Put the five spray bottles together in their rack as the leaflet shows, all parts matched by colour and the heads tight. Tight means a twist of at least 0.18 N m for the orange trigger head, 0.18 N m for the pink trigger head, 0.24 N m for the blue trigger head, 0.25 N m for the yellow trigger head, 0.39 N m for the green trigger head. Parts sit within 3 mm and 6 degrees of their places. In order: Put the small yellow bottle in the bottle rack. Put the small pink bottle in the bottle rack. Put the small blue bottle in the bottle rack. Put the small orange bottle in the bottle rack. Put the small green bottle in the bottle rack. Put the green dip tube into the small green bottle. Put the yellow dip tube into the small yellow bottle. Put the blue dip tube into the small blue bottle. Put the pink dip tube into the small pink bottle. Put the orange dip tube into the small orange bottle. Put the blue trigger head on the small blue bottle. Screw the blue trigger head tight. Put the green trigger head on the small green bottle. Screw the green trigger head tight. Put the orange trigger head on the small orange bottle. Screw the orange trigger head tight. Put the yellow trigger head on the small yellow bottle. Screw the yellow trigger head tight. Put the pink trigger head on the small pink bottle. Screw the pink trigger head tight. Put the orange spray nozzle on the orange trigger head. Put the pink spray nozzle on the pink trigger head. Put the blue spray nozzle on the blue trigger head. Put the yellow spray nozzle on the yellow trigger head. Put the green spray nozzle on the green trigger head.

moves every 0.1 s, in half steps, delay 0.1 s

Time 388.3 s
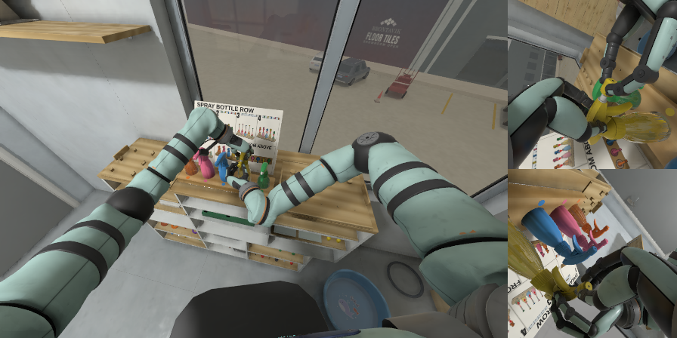C547 R491612354511503599401508511008t512529604i520549605m505550605e568564319 L494614368505594534401500517009t512473604i517452605m501451605e435588298 E494545

R502496508
R502496508 L500498492t504464480m503515492
R502496508 L500496492
R504496508
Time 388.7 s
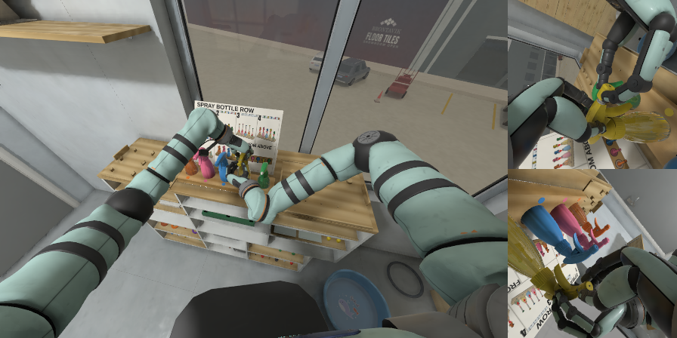C547 R491612356511503599401508511008t512529603i520549605m505550605e568564319 L494614368506594534401500517009t510473604i517452605m501451605e435588298 E494545

R504496508
R502496506 L500496492
R502498506
R502500506e494494502
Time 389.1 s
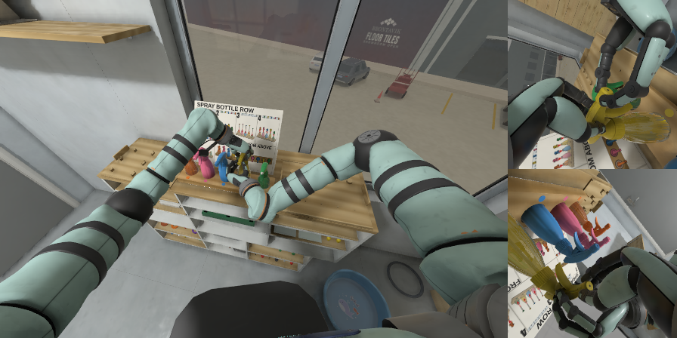C547 R491611356511503599401508511008t512529603i520549605m505550605e568563319 L494614368506594534401500517009t510473604i517452605m501451605e435588298 E494545

hold
L498496494
R502496502 L500496498
R502496496t503511497i498493498m500493498 L500496500t505471487i499520490m503513493
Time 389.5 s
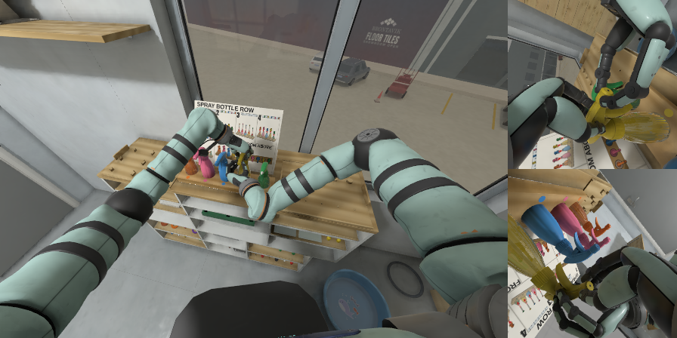C547 R491611357511503599401508511008t512529603i520549605m505550605e568562319 L494614368506594534401500517009t510473604i517452605m501451605e435588298 E494545

R502498494 L500496500t501490497i500507497m501504498
R500498492 Lt499500500i499500500m499500500
R500498494 Lt498501500i499499500m499499500
Lt498501500i500499500m499498500
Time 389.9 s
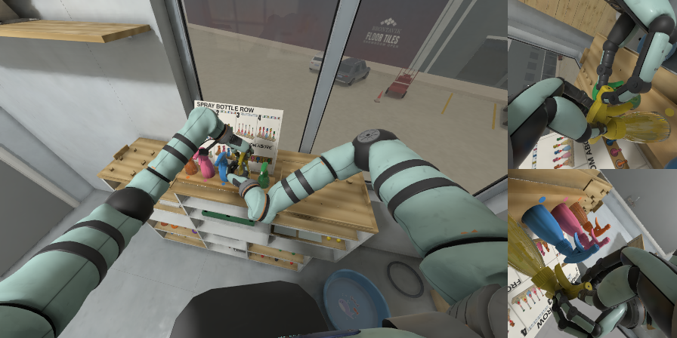C547 R491611356512503599401508511008t513529604i520549606m506550606e568563319 L494614368506594533401500517012t511475605i517451606m501450606e435588298 E494545

R500498498 Lt499501499i500498499m500497499
Lt499504499i500494499m500494499
Lt501509500i500488500m501490500
Lt502508500m502491500
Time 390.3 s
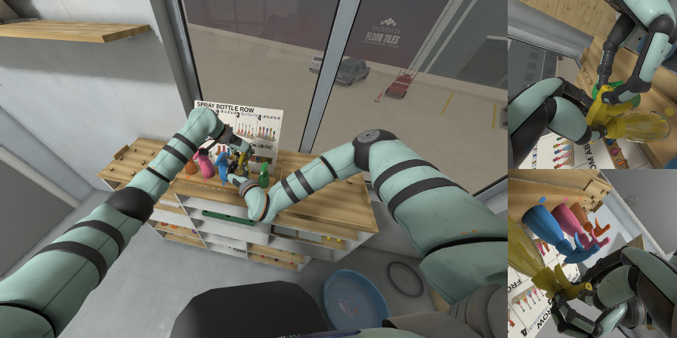C547 R491612356512503599401508511008t513528604i520549605m506550606e568563319 L494614368506594534401500517019t510477604i517446605m501445605e435588298 E494545

hold
Lt502501500
hold
hold
R498496498500502498500
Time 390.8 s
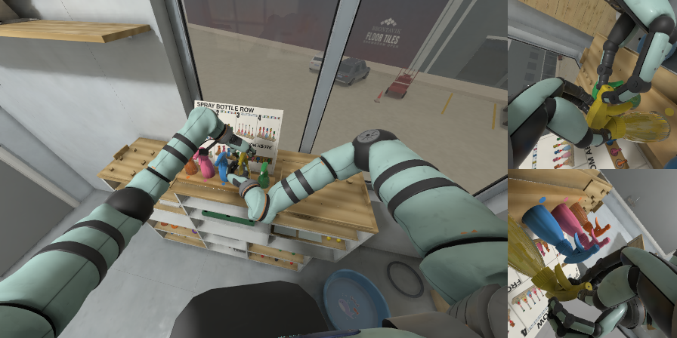C547 R491612356512503599401508511008t513528604i520549605m506550606e568563319 L494614368506594534401500517033t512483604i517438606m503438605e435588298 E494545

R496496498500504498500 Lm501500500
R494498498500506498500 L500496498
R494500496500506496500
R496498498
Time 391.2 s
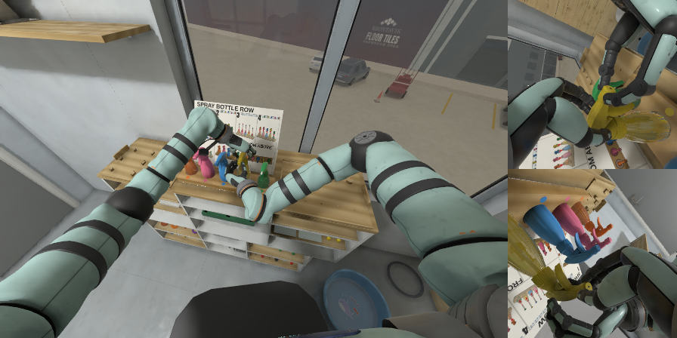C547 R490612356516503599402511515008t513528604i520549605m506550606e566564319 L494613368506594534401500517033t513483604i517438606m504438605e435588298 E494545

R496498498502502500500
R498498498502502500500
hold
hold
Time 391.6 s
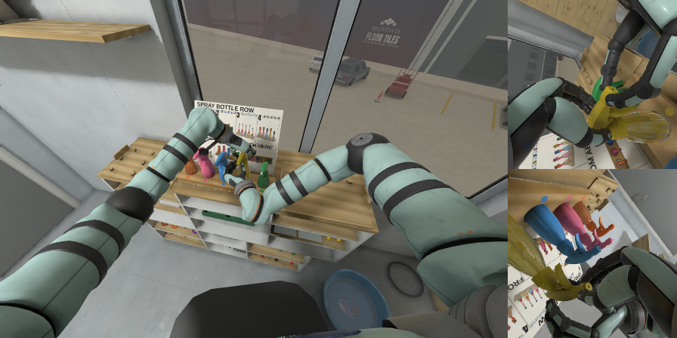C547 R490612356517502599402511516008t513528604i520549605m506550606e565565319 L494613368506594534401500517033t513483604i517438606m504438605e435588298 E494545

R500498498
R500500498500502498500
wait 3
Rt501506498i500497499m500497498
Rt501500500i501500500m500499500
Rt500499500i500501500m500501500
Rt500499500i499502500m500502500
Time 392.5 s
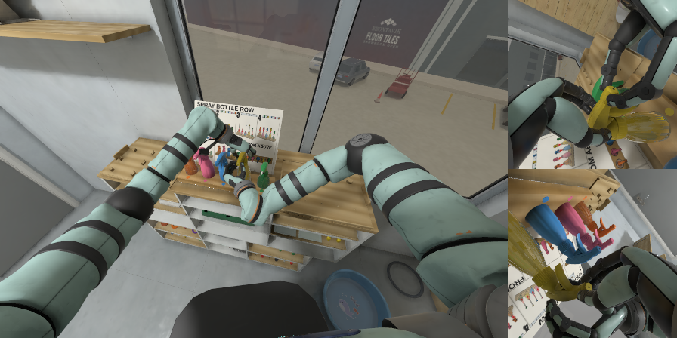C547 R490612356518502598402512517011t513526604i520549606m506551606e565566319 L494613369506594534401500517033t513483604i517438606m504438605e436588298 E494545

Rt500498500i499503500m500503500
Rt500498500i500503500m500503500
Rt500492500i500509500m500509500
Rt500492500i500510500m500509500
